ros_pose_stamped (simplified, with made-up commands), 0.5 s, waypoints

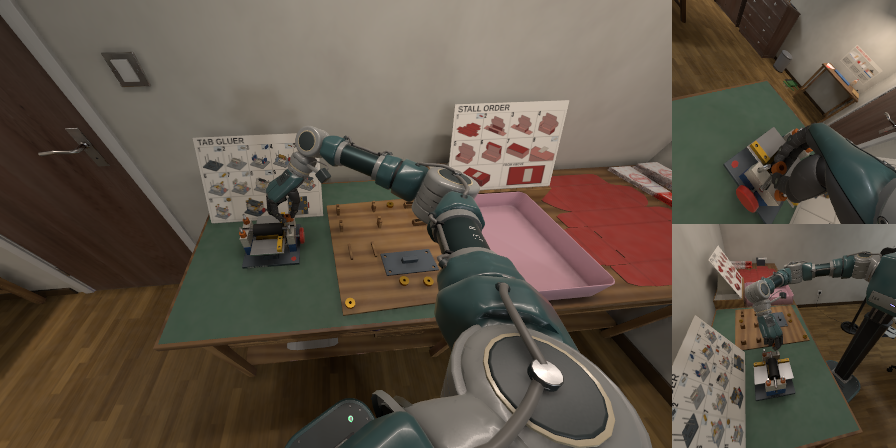R 593 -152 159, 0 0 -100, 9 100 1, 11, tips 16 33 124, 24 59 125, 6 58 124, -10 43 57, -22 42 52. Base. Head -30 47. Camera 123 -44 620, 59 -34 -73, -50 -86 0
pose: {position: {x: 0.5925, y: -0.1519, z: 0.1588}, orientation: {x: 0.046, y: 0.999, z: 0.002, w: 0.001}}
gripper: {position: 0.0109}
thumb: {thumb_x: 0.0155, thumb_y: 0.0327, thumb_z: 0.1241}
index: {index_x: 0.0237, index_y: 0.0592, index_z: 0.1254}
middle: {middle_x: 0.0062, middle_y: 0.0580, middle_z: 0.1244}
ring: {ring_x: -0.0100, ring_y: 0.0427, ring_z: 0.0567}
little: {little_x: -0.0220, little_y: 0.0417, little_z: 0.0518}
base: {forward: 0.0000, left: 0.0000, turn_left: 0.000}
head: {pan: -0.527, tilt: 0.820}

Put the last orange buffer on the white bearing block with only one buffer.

pose: {position: {x: 0.5848, y: -0.1482, z: 0.1554}, orientation: {x: 0.046, y: 0.999, z: 0.016, w: -0.024}}
gripper: {position: 0.0000}
thumb: {thumb_x: 0.0154, thumb_y: 0.0359, thumb_z: 0.1234}
index: {index_x: 0.0230, index_y: 0.0564, index_z: 0.1245}
middle: {middle_x: 0.0062, middle_y: 0.0573, middle_z: 0.1241}
ring: {ring_x: -0.0099, ring_y: 0.0420, ring_z: 0.0588}
little: {little_x: -0.0210, little_y: 0.0407, little_z: 0.0528}
base: {forward: -0.0003, left: 0.0001, turn_left: 0.000}
